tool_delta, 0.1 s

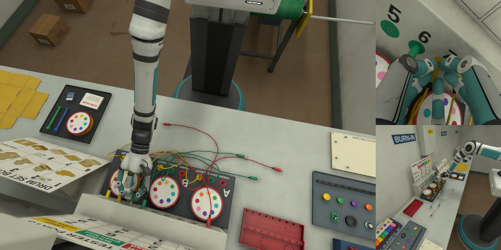R -226 681 38, -21 44 -88, -91 25 34, 18, tips 0 -16 147, 15 -5 147, 10 13 146, -11 15 147, -18 -5 147. Base. Camera 819, -5 92 39, 100 6 0

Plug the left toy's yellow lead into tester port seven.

R505499504500502500485t500500500i500500500m500500500r502480491l512515491 B500500500
